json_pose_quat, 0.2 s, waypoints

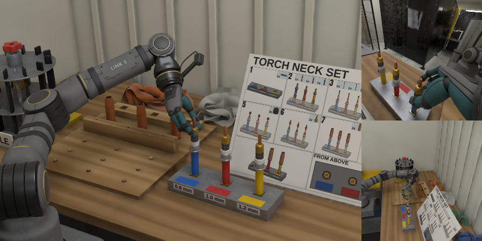R 459 -160 148, 10 -54 -84, -98 -17 0, 17, tips 14 17 105, 20 62 105, 4 31 89. Base. Camera -610 -789 792, 76 47 -45, 51 -86 -5
{"arm": {"position": [0.459, -0.160, 0.148], "rotation": [0.182, 0.734, -0.616, 0.218], "gripper": 0.017, "thumb": [0.014, 0.017, 0.105], "index": [0.020, 0.062, 0.105], "middle": [0.004, 0.031, 0.089]}, "base": [0.000, 0.000, 0.000]}

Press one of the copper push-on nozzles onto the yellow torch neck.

{"arm": {"gripper": 0.022, "thumb": [0.012, 0.017, 0.105], "index": [0.018, 0.063, 0.105], "middle": [0.003, 0.047, 0.100]}, "base": [0.001, 0.001, 0.000]}
